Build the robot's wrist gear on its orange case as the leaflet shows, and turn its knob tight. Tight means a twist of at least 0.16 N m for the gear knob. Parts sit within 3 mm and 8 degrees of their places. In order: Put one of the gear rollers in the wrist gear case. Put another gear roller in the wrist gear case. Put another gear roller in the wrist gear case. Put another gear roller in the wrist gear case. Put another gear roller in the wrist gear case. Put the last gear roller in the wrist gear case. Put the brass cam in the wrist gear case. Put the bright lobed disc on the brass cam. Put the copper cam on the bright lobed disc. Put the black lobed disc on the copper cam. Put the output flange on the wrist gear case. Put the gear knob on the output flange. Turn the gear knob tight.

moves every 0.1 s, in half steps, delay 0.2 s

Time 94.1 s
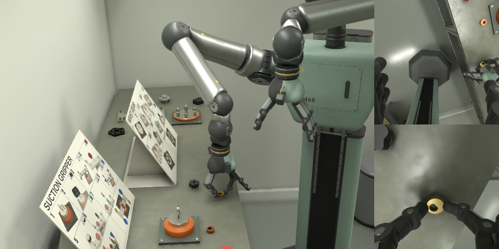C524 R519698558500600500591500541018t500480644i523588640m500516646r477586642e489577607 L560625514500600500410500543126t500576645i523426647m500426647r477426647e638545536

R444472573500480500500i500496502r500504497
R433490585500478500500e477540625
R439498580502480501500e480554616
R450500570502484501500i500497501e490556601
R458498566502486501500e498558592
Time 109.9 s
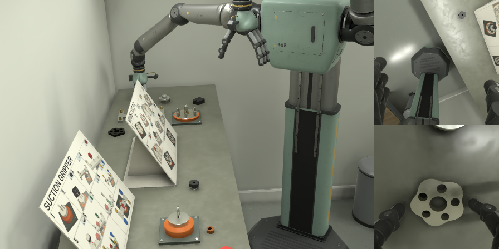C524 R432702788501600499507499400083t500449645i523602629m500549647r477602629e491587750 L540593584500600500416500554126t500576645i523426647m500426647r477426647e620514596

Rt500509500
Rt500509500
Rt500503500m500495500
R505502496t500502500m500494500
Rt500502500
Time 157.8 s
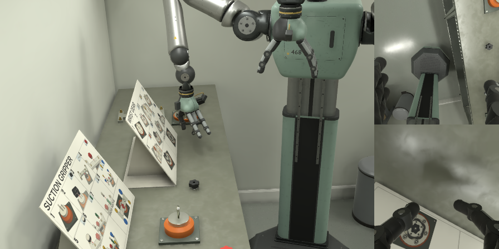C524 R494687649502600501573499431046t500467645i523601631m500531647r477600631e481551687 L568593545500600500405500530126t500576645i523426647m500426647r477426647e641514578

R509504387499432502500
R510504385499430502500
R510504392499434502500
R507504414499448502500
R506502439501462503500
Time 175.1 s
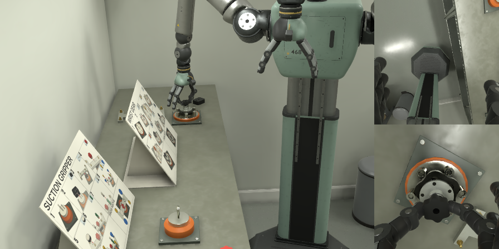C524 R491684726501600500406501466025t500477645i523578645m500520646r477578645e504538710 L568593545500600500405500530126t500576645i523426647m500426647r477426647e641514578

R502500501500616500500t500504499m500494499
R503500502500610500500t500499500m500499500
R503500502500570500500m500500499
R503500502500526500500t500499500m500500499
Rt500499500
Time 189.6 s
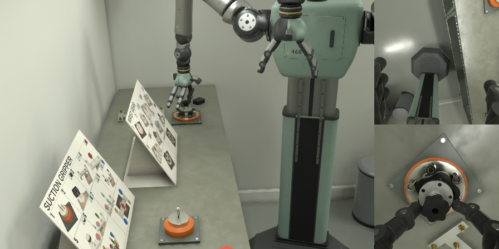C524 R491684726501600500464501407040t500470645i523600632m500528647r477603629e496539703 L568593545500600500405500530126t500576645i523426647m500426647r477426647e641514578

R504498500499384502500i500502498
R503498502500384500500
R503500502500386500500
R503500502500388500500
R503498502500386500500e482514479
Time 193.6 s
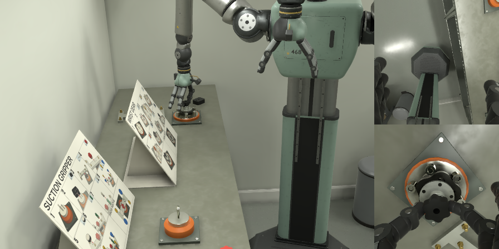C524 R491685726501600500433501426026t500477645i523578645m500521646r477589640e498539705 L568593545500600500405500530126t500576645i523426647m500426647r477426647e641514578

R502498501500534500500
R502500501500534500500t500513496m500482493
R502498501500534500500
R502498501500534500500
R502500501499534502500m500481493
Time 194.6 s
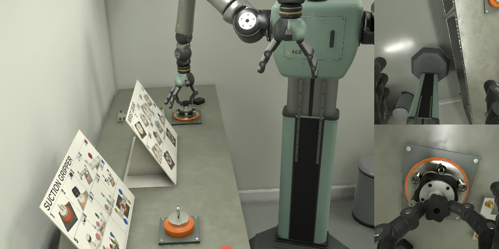C524 R491685726501600500404501471026t500477645i523578645m500521646r477589640e502538709 L568593545500600500405500530126t500576645i523426647m500426647r477426647e641514578

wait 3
Rt500506498m500491497
Rt500499500m500500501
Rm500501500
hold
Rt500499500m500501500
Rt500499500m500501500
Rt500495500i500503499m500505500r500502499
Rt500490500i500513493m500509500r500507495
Rt500488500i500514492m500511500r500509493
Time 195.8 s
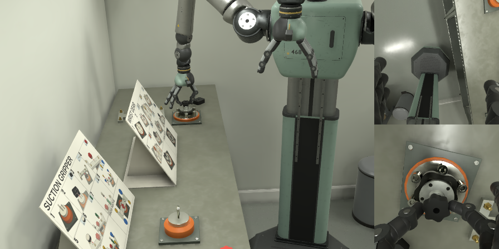C524 R491684726501600500405500469032t500474645i523579645m500524647r477589640e502538709 L568593545500600500405500530126t500576645i523426647m500426647r477426647e641514578

Rt500492500i500513492
Ri500512491r500504497
Ri500510492r500504497
Ri500508494r500504497
Rr500504496
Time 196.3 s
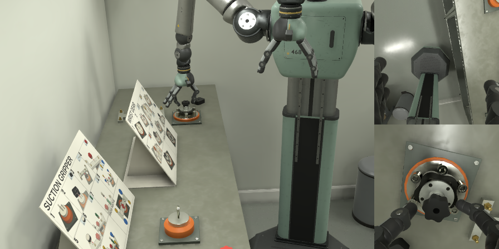C524 R491684726501600500405500470053t500464645i523598633m500535647r477596635e502538709 L568593545500600500405500530126t500576645i523426647m500426647r477426647e641514578

Rr500504496
Rt500501500i500501499m500499500r500504496
Rt500504500m500496500
Rt500504499i500499500m500494499
Rt500512498i500495504m500482496r500502498
Rt500502500i500501500m500499500r500505496
R503486502m500503501r500504496
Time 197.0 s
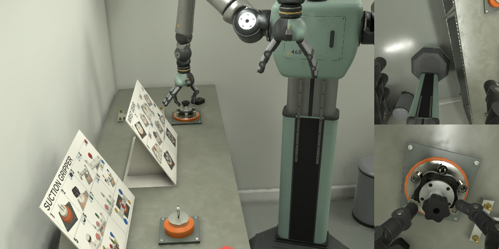C524 R491684726501600500405500470048t500466645i523602629m500532647r477598634e502538709 L568593545500600500405500530126t500576645i523426647m500426647r477426647e641514578

R504466500t500499501m500505502r500504497
R513452487t500497500m500504500r500504496e511460472
R528448468t500494500m500506500e499454447
R542450446t500491500m500510500e485456424
R550458425t500489500m500511500e475464410
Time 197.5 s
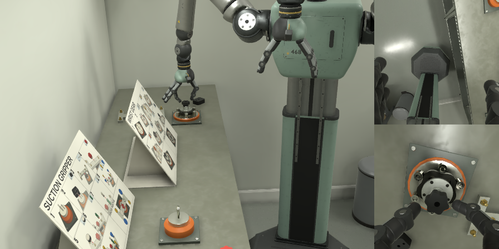C524 R492677724500600500405500469043t500468645i523603629m500530646r477601631e504530702 L568593545500600500405500530126t500576645i523426647m500426647r477426647e641514578

R532460413t500490500m500509500e471468393
R494456413e476472382
R458458425e483478382
R435466446e496484417
R433474464e508486458
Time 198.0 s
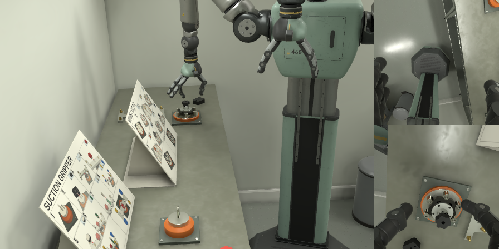C524 R497665703501600500405501470068t500456645i523603629m500542647r477603629e498521673 L568593545500600500405500530126t500576645i523426647m500426647r477426647e641514578

R446478477e510488478
R469486489
R491494496
hold
R502498501
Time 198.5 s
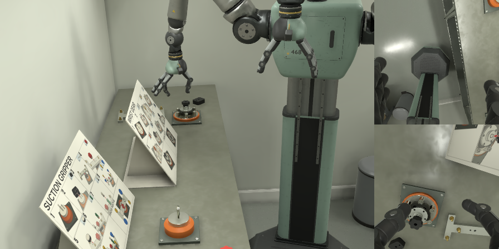C524 R483660695501600500405501470069t500455645i523603629m500542647r477603629e499518666 L568593545500600500405500530126t500576645i523426647m500426647r477426647e641514578

hold
hold
hold
hold
hold
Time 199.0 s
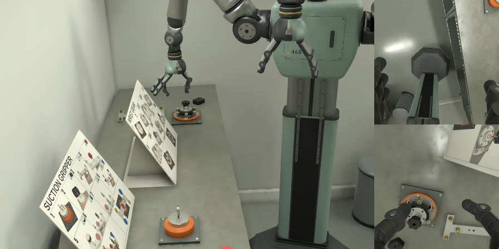C524 R483660695501600500405501470069t500455645i523603629m500542647r477603629e499518666 L568593545500600500405500530126t500576645i523426647m500426647r477426647e641514578

hold
hold
hold
hold
hold
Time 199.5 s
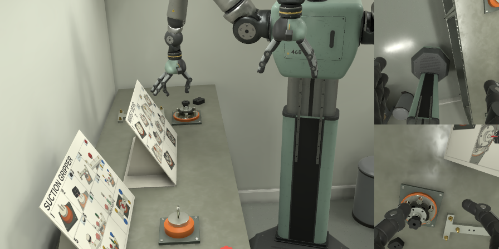C524 R483660695501600500405501470069t500455645i523603629m500542647r477603629e499518666 L568593545500600500405500530126t500576645i523426647m500426647r477426647e641514578

done
